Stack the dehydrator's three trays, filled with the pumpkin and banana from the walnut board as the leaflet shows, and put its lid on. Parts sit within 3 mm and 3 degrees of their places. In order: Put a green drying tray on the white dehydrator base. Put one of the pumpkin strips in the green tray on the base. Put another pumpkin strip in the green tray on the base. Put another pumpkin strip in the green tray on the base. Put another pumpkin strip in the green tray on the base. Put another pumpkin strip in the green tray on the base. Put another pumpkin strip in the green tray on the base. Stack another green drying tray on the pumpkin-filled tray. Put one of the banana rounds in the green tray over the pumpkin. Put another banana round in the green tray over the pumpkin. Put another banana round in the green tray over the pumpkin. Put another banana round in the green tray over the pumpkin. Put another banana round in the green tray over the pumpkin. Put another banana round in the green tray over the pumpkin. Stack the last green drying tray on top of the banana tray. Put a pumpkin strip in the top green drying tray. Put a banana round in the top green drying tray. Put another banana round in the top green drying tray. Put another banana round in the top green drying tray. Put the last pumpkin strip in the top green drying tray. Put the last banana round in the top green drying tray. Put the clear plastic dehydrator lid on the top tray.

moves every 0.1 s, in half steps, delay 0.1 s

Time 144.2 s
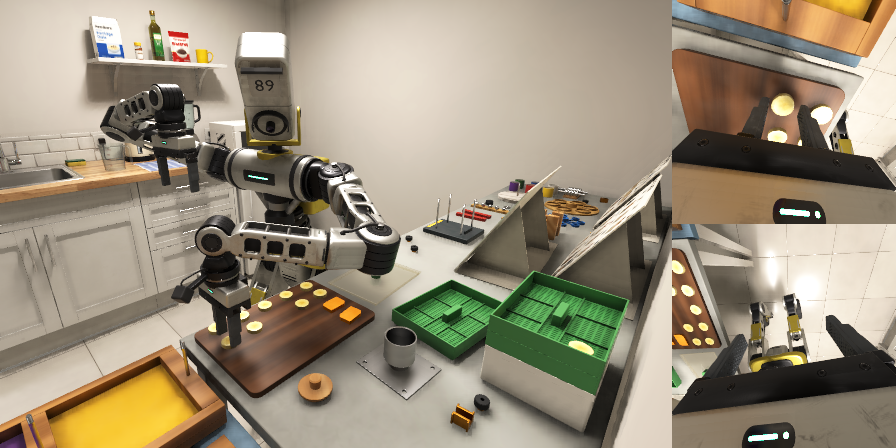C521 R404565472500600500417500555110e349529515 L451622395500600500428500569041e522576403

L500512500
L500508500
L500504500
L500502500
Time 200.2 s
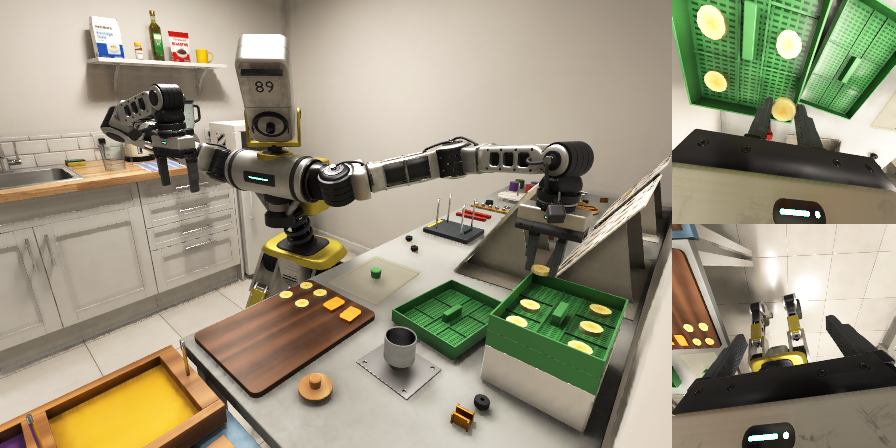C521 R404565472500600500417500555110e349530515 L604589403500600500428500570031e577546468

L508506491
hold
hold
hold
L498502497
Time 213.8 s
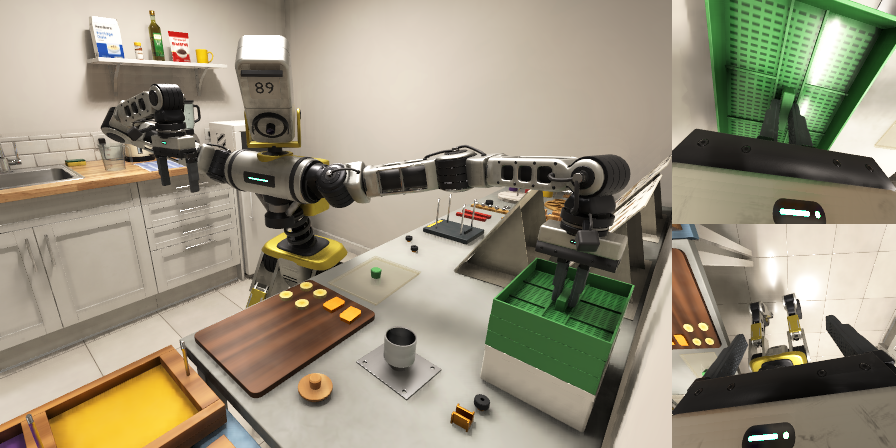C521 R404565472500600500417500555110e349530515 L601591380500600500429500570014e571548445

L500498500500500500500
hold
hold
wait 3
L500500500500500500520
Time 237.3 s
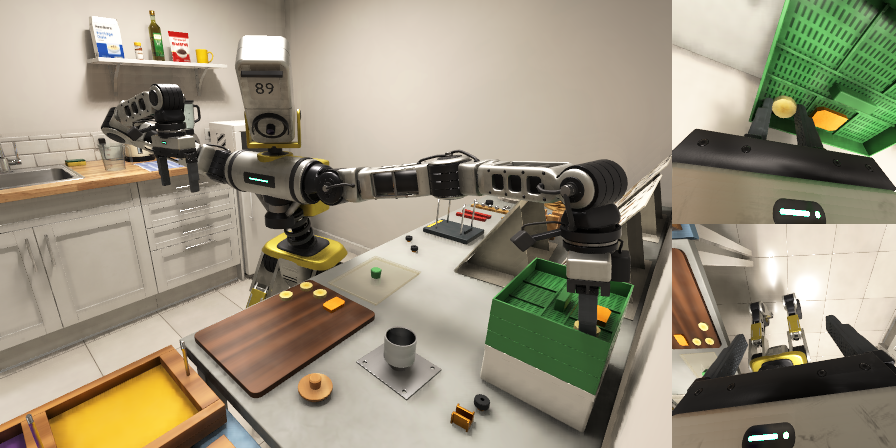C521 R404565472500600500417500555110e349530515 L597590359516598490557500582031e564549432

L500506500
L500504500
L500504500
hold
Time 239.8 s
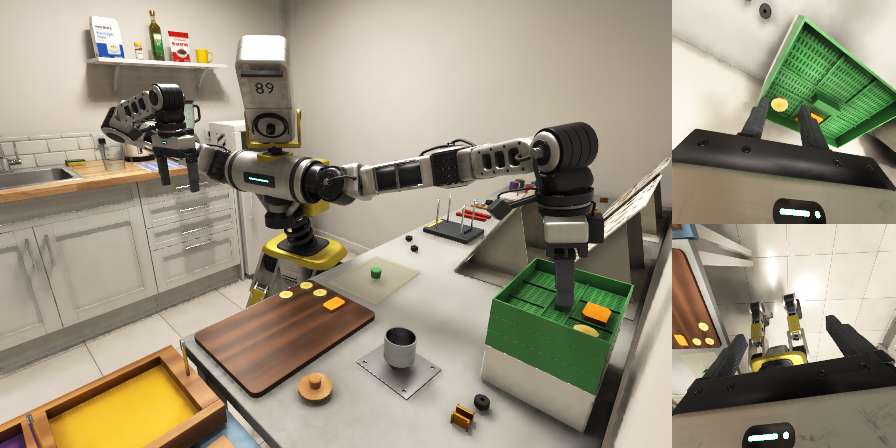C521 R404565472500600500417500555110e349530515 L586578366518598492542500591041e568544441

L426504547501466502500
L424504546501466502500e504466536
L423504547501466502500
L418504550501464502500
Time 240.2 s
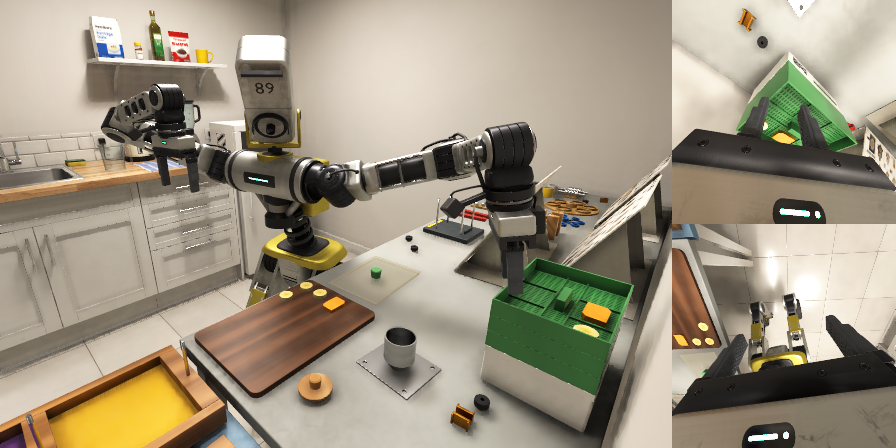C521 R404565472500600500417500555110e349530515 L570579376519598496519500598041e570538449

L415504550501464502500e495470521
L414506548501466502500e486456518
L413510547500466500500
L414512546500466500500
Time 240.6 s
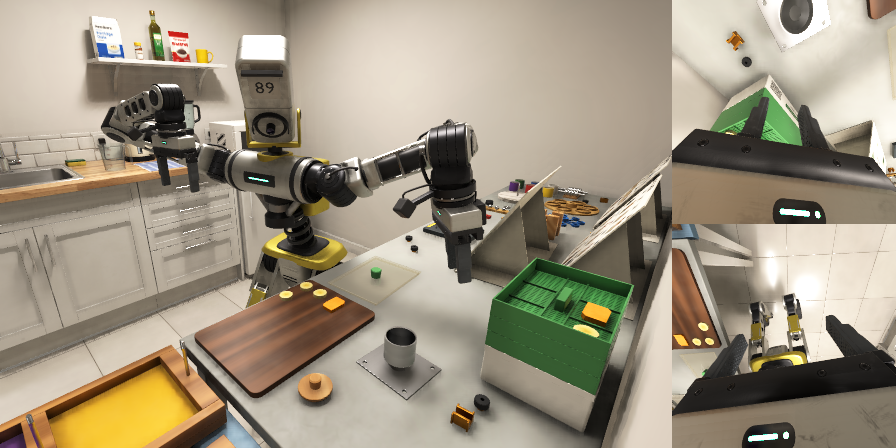C521 R404566472500600500417500555110e349530515 L552580387520598502492500600041e568531453

L416516544500466503500
L416518544500466503500
L413520544501466502500
L412524545501466502500
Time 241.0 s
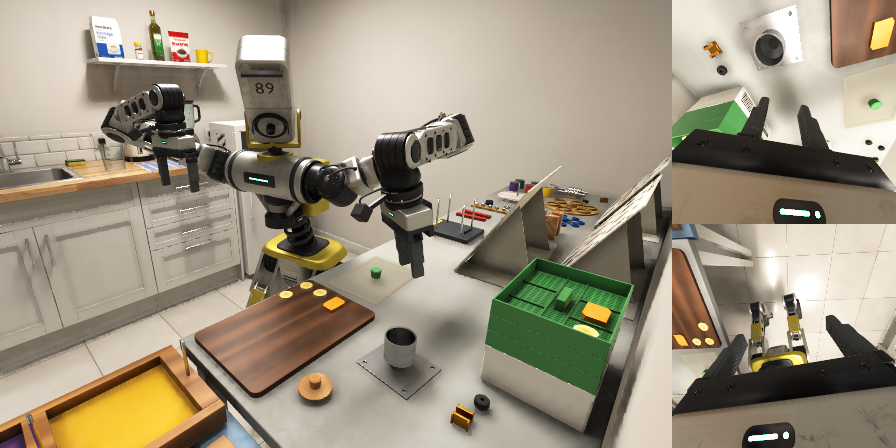C521 R404565472500600500417500555110e349530515 L531585398518598507464500593041e566529451

L412528545500466503500
L413530547500468503500e477486469
L413532547501470502500
L414532546501472502500e472494456
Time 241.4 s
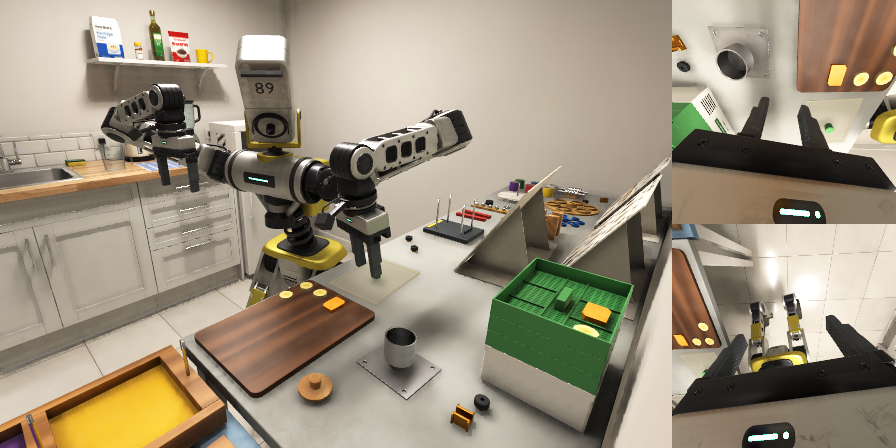C521 R404565472500600500417500555110e349530515 L515590408516598510445501584041e562526445

L416534547500476503500
L417536549500480503500
L419538552501484502500
L422540553501488502500
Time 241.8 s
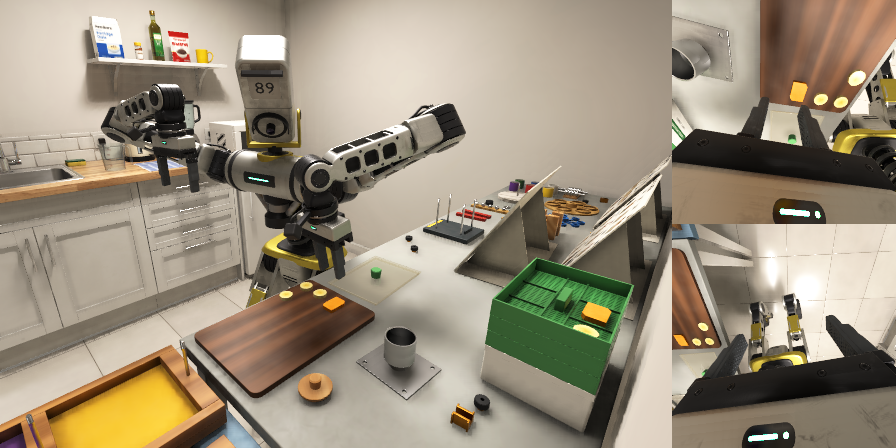C521 R404565472500600500417500555110e349530515 L496599420515598513431501572041e552521435

L424542556501492504500
L427542556501496504500e421476457
L435540553e424494451
L441538548e432512448
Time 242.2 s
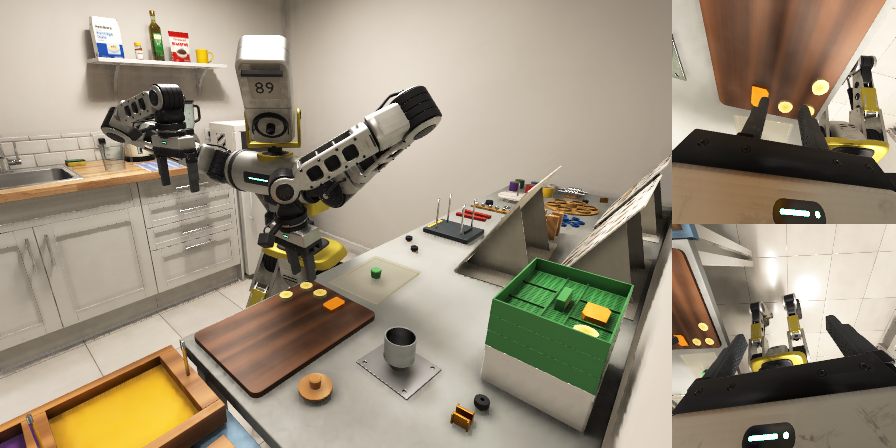C521 R404565472500600500417500555110e349530515 L482607430514598513428501570041e535516426

L454540542e443524450
L467542529e454528457
L482540516e471534464
L492536506e489538468
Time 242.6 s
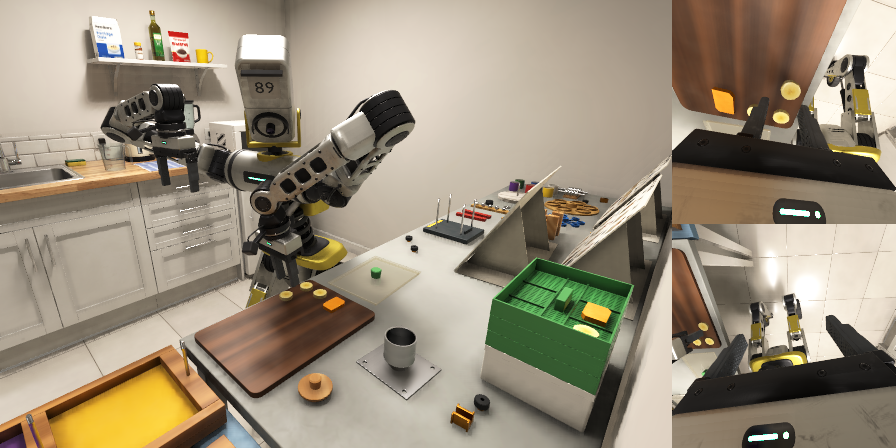C521 R404565472500600500417500555110e349530515 L474615438514598513428501570041e524521417

L497532500e497536475
L499528498
L500520500e496518488
L500516500
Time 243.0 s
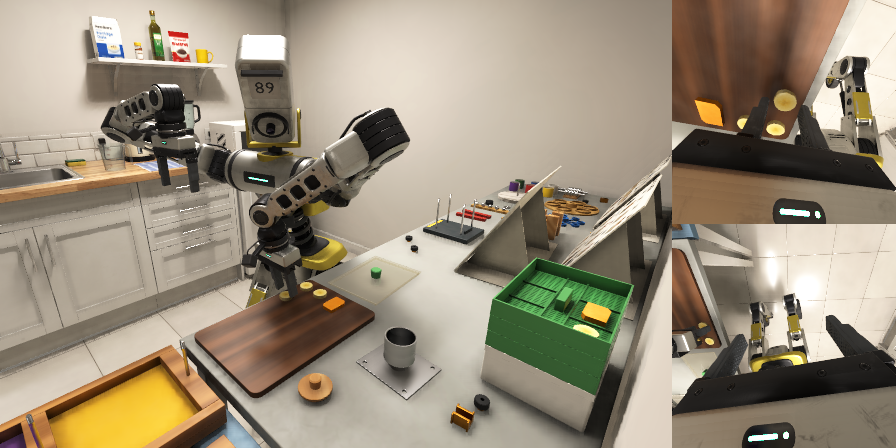C521 R404565472500600500417500555110e349530515 L474622438513598514428500570041e523527412

L500512500
L500508500
L498504501
hold
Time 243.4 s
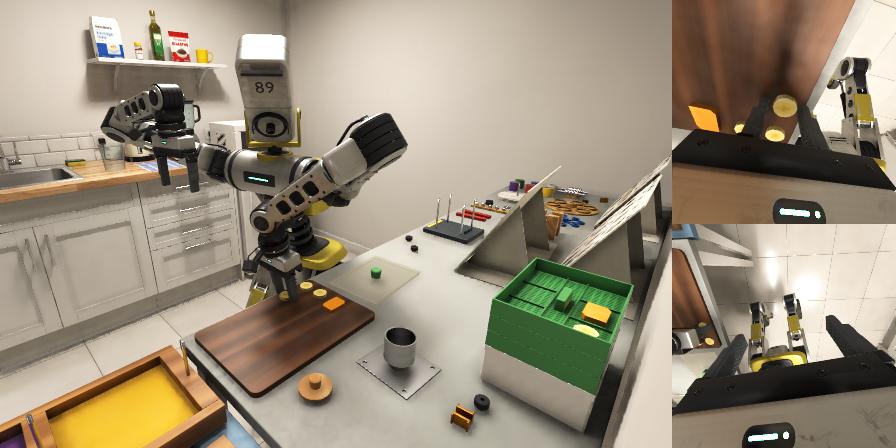C521 R404565472500600500417500555110e349530515 L474624438513598514428500570041e522528411

hold
L500500500500500500495
hold
L500500500500500500495
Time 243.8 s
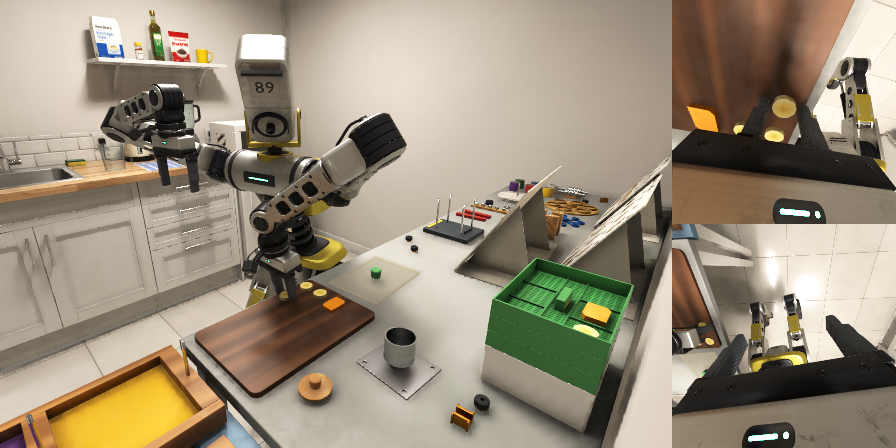C521 R404565472500600500417500555110e349530515 L474624438513598514428500570036e522528411

hold
L500500500500500500495
hold
L500500500500500500495
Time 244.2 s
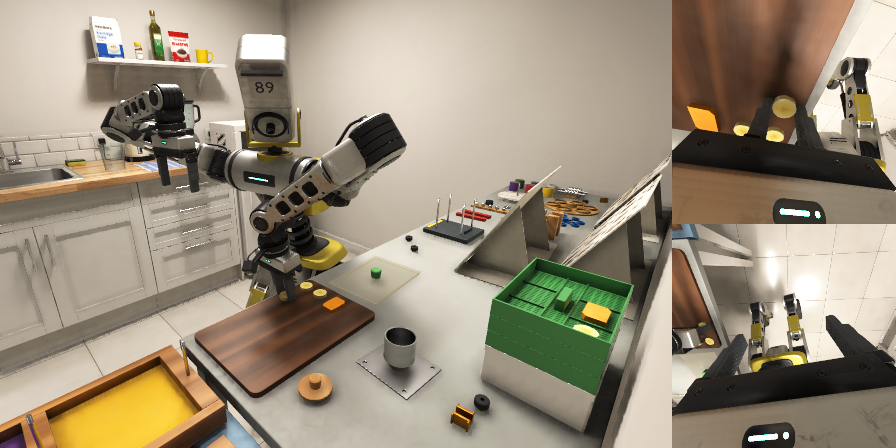C521 R404565472500600500417500555110e349530515 L474624438513598514428500570032e522528411

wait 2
L500496500
L500492500
L500486500
L500482500
L500474500
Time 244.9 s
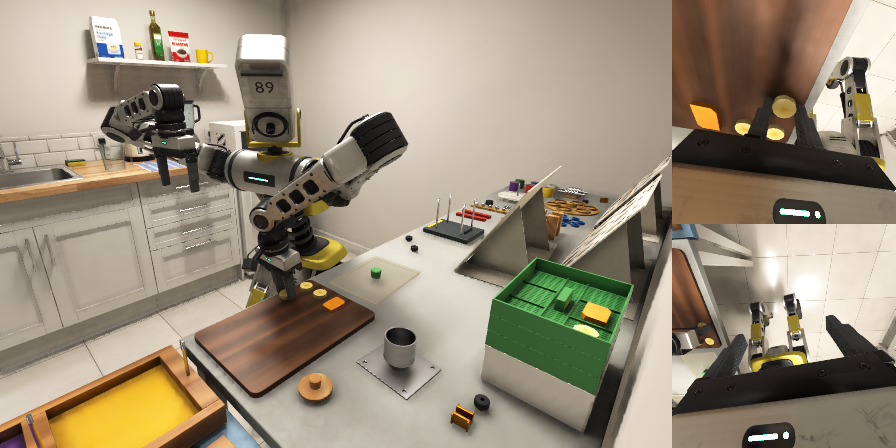C521 R404565472500600500417500555110e349530515 L474622438513598514428500570032e523527413

L503466498500502500500
L511460487500508500500
L522458476500514500500
L534456465502520499500
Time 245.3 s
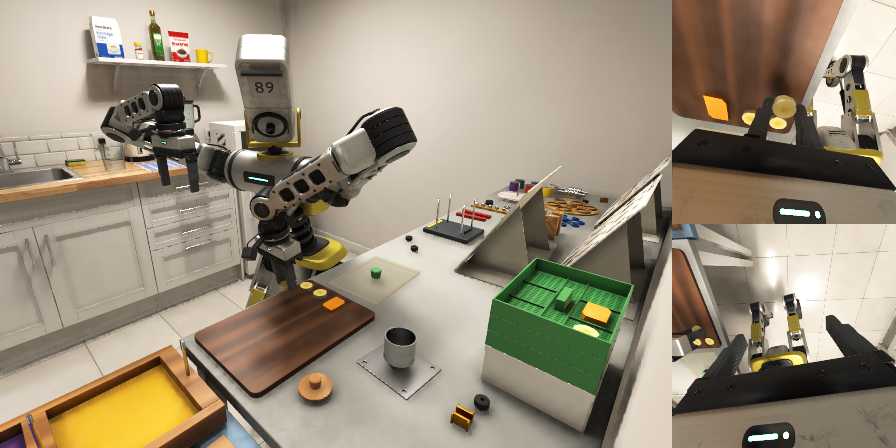C521 R404565472500600500417500555110e349530515 L475614437513598513431500572032e532526416

L545456457500524497500
L556458448499528498500e583544528
L565458447499530498500
L574460453499528498500
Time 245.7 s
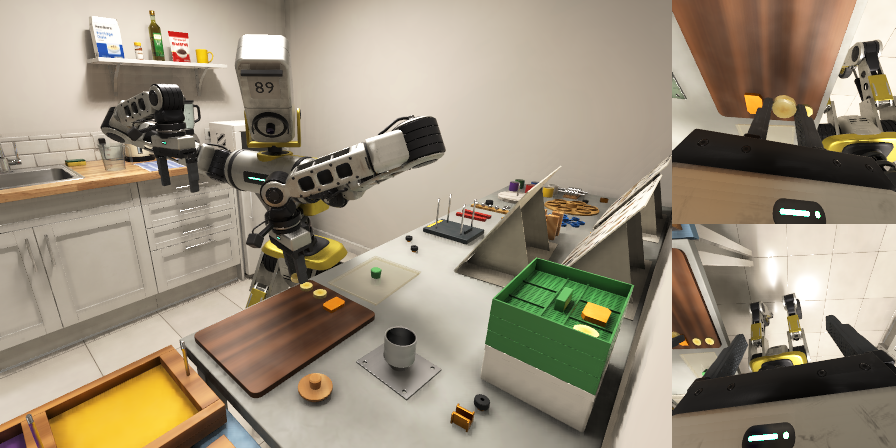C521 R403566472500600500417500555110e349530516 L486605427515598511446499584032e550535423

L575462460499524498500
L552476476500516497500
L526490488
L515494494499502496500
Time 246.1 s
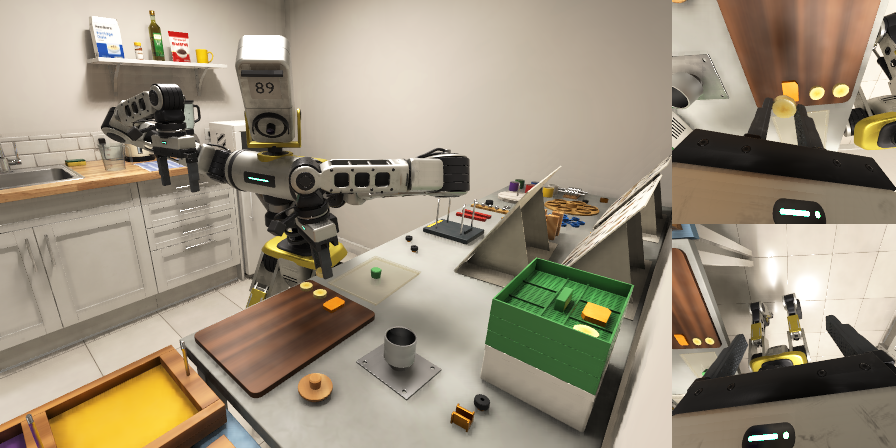C521 R404565472500600500417500555110e349530516 L499598420516598508459499591032e561548428

L514494495499504498500
L512496496
L512496496500502500500
L512496496500504500500
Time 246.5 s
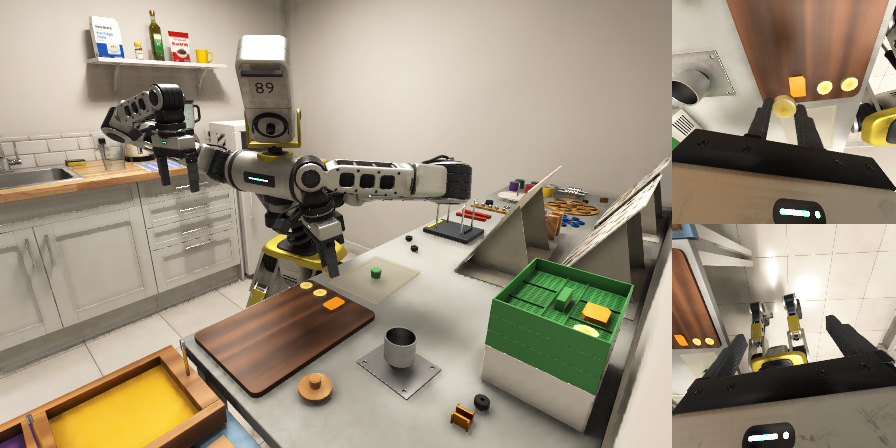C521 R404565472500600500417500555110e349530515 L501597419518598508461500592032e562552429

L512496496
L512494496500502500500
L511494494500502500500
L512496496500502500500
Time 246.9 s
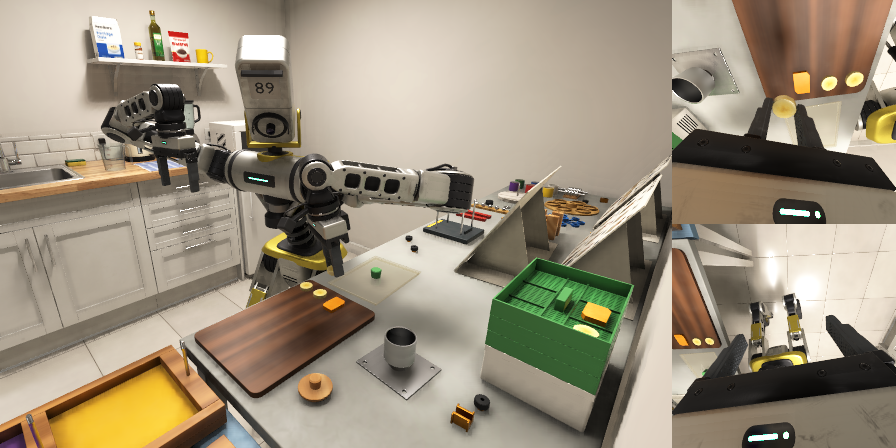C521 R404565472500600500417500555110e349530515 L504596418517598507463500593032e564557429

L514494495499502498500e506514505
L512494496499504498500e508506507
L510494497500506500500e508482514
L515494497502506499500e518412544
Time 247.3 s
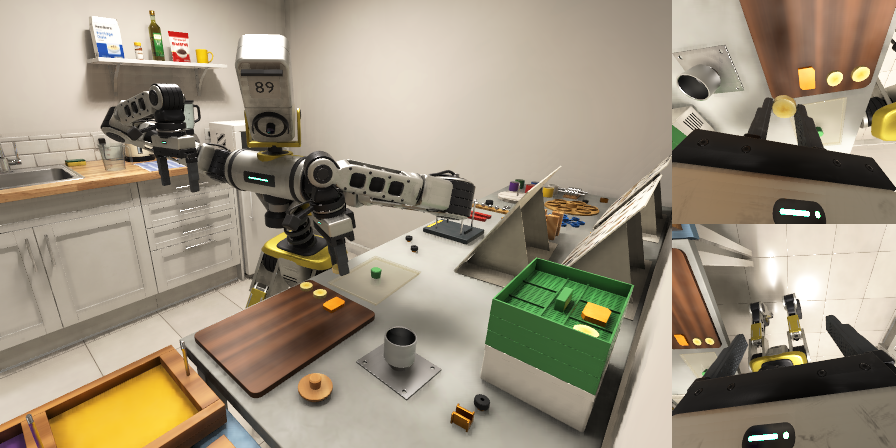C521 R404566472500600500417500555110e349530515 L507595417518598506465500594032e565558431

L525490494500504500500e519376570
L529490496500502503500e513416565
L525490494500504503500e510456547
L525492494500506500500
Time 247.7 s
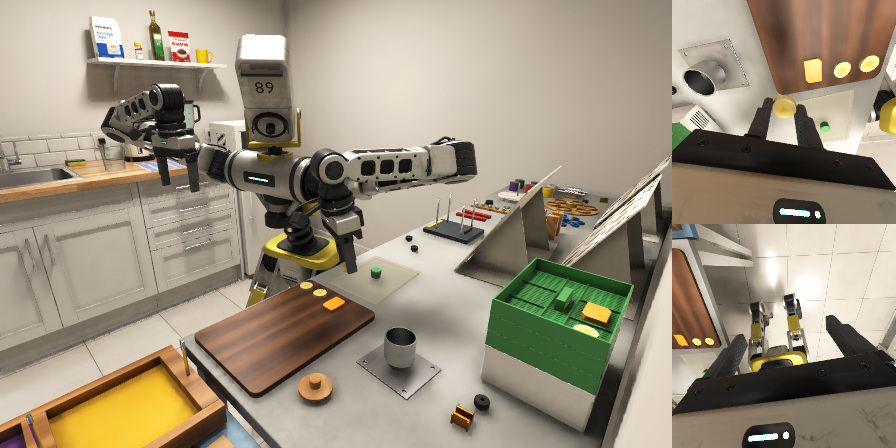C521 R404565473500600500417500555110e349530515 L512593416517598506468500595032e568539443

L524490495e505480531
L531488495499506498500
L554484490500512500500
L579478486500516500500
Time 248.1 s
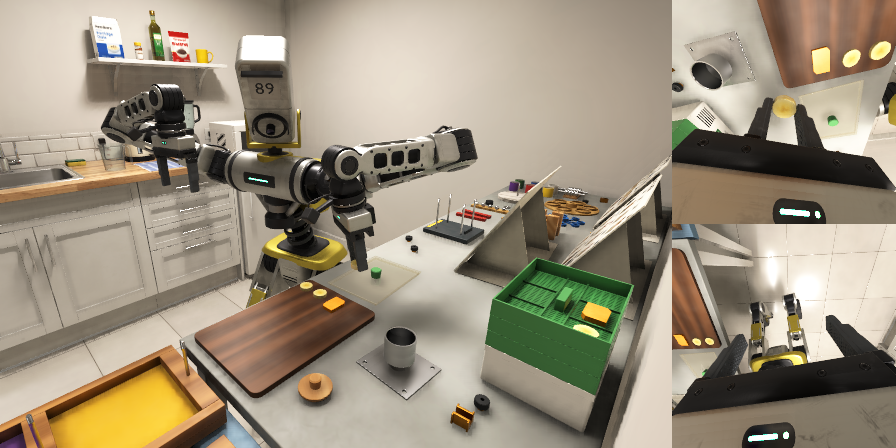C521 R403565472500600500417500555110e349530515 L518591415518598505473500596032e570536453

L592476487499516498500
L593476488499516498500
L593478488502514499500
L593480488502514499500
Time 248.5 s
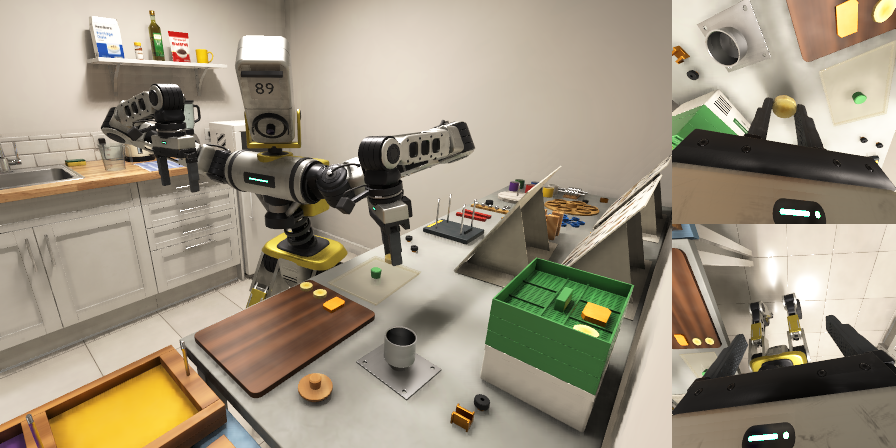C521 R404565472500600500417500555110e349530516 L538586412518598503485500599032e573535469

L595482487500516497500
L595484487499516498500
L595486484499516498500
L593488481499516498500
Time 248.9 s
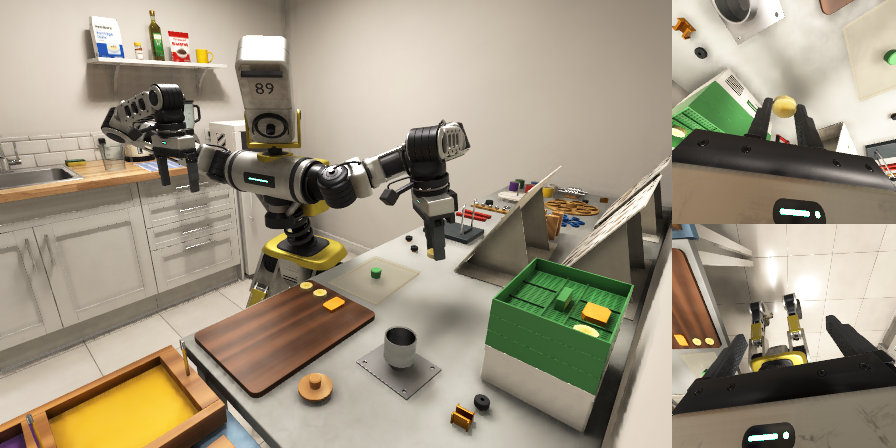C521 R404565472500600500417500555110e349530515 L559582410518598501496500600032e574536477

L592490480500516497500
L592490477500516497500
L593494471499518498500
L592498467499518498500
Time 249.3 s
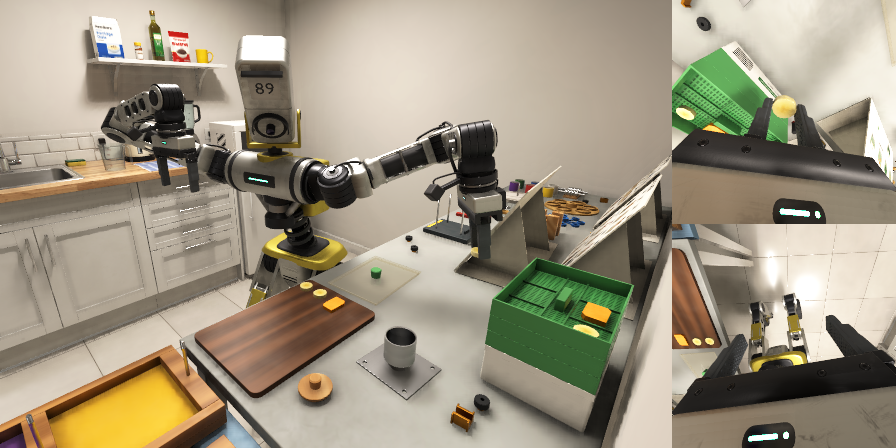C521 R404565472500600500417500555110e349530516 L582580404518598498510500600032e575538476

L590500464499520498500
L586500462500522497500
L586500462500522497500
L585498460499520498500
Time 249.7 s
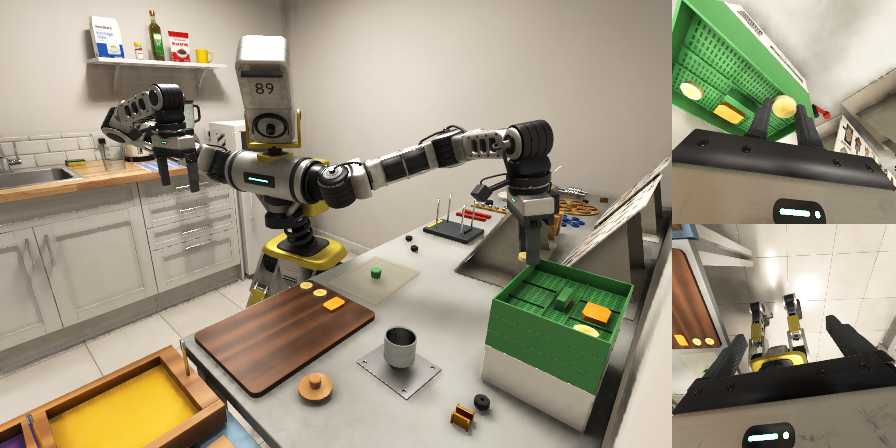C521 R404565472500600500417500555110e349530516 L599580398518598496523500597032e575540468

L579500459499516498500
L568502460499510498500
L556502464499506498500
L545504470
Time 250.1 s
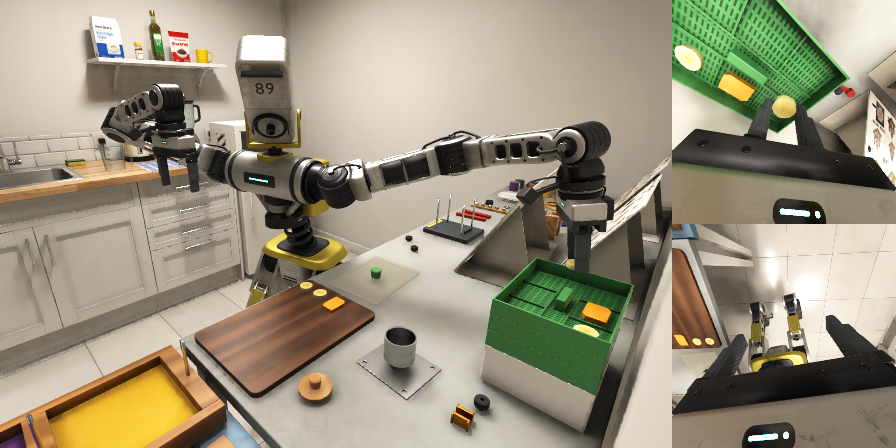C521 R404565472500600500417500555110e349530516 L615580390517598494533500595032e573543455

L531508475
L522512479
L514510485
L508506491
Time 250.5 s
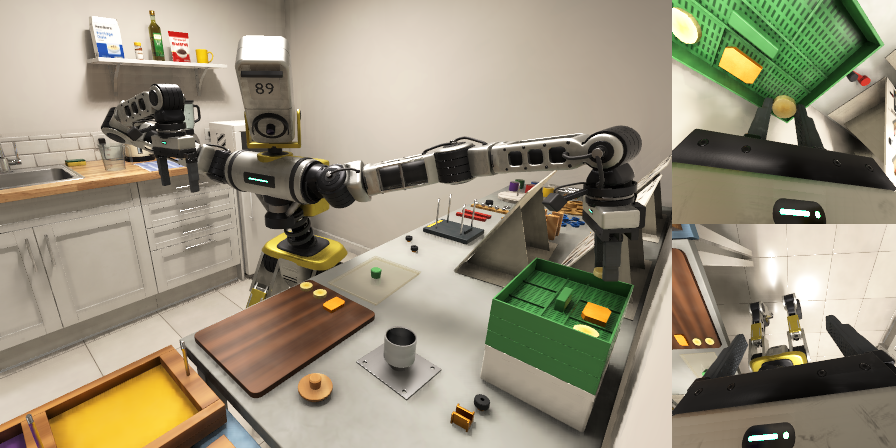C521 R404565472500600500417500555110e349530516 L622582385518598493533500594032e571545445

hold
hold
hold
L499504498
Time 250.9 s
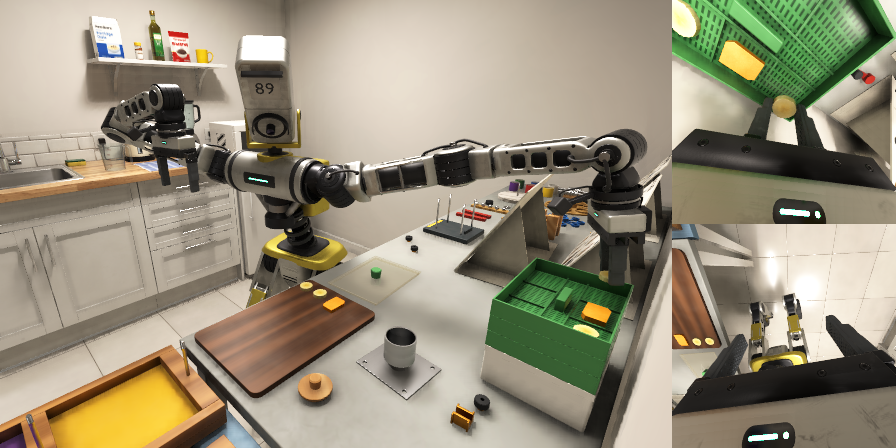C521 R404565472500600500417500555110e349530515 L623582385518598493533500594032e570545445

L497508500501502502500
L497514500
L500518500
L500520500
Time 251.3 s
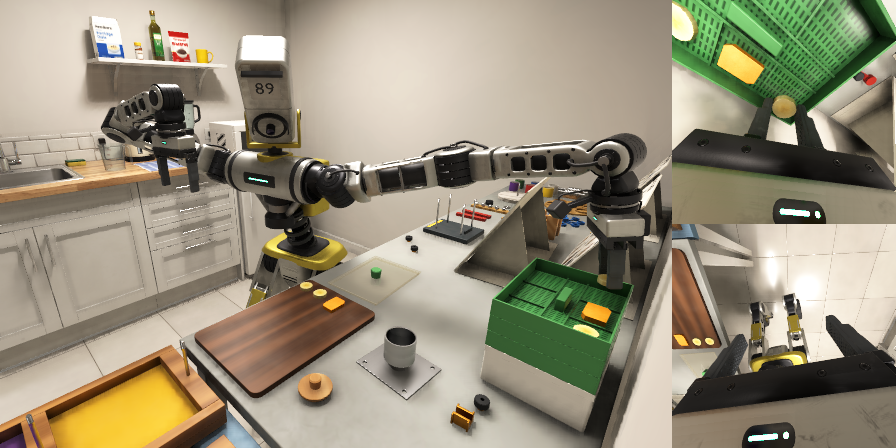C521 R404565472500600500417500555110e349530515 L622585385518598494534500594032e571546445

L500520500
L500518500
L500516500
L500514500
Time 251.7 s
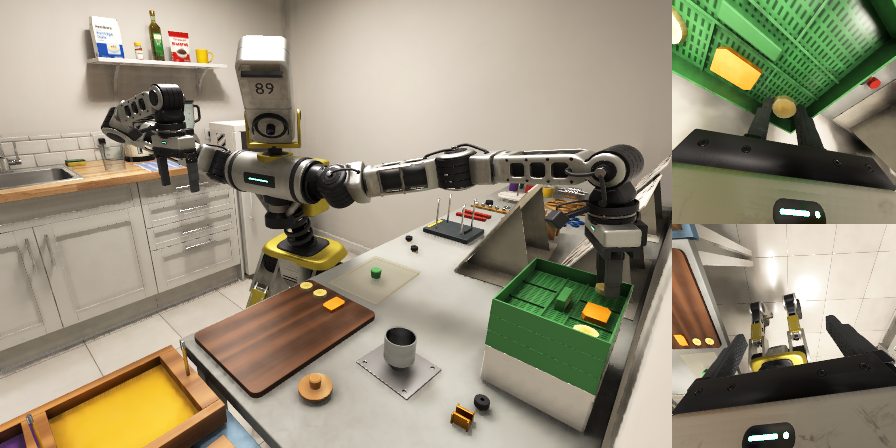C521 R404565472500600500417500555110e349530515 L622589385517598494534500594032e572547446

L500512500
L500510500
L500508500
L500506500
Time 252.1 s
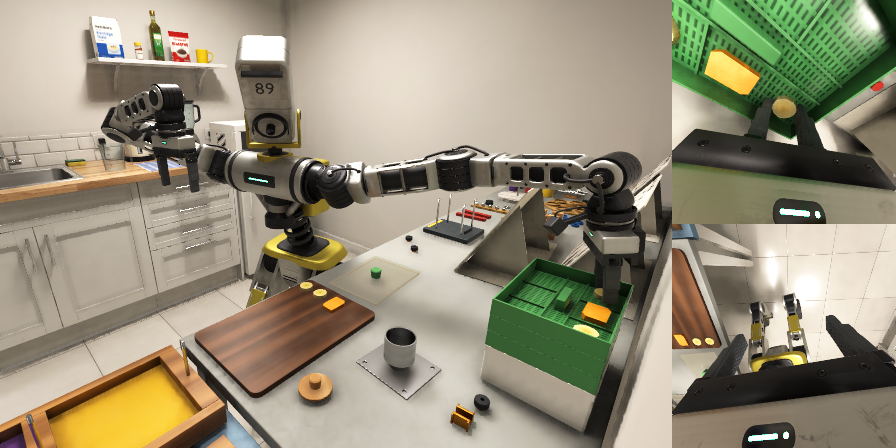C521 R404565472500600500417500555110e349530515 L622591385518598494534500594032e572548447

hold
L500502500
hold
hold
hold
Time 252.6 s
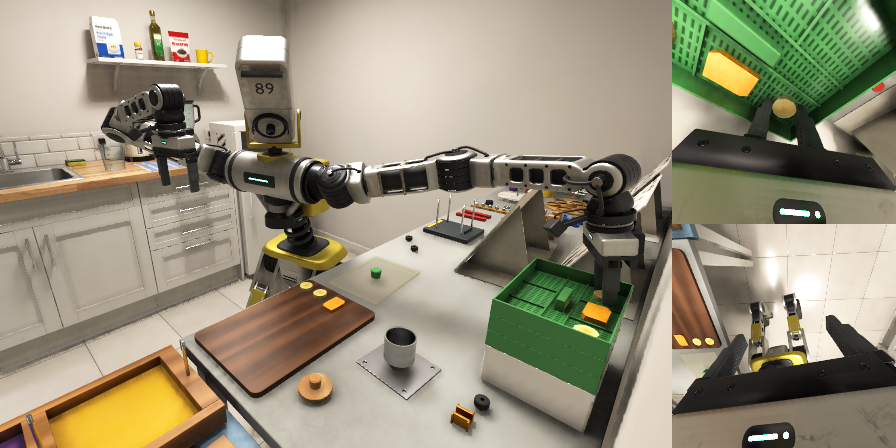C521 R404565472500600500417500555110e349530515 L622592385517598494534500594032e572548447

L500500500500500500514
L500500500500500500504
hold
hold
L500498500
